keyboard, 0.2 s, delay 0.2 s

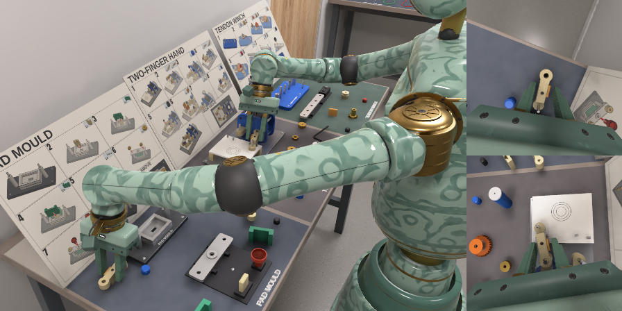R 65 681 1043, -12 90 -42, -96 1 30, 29. L -260 720 575, -8 98 -20, -93 0 37, 34. Base. Camera 1539, 0 58 81, 100 0 0

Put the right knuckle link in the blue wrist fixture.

R> d14 r12 s25 e5 z5 L> x34
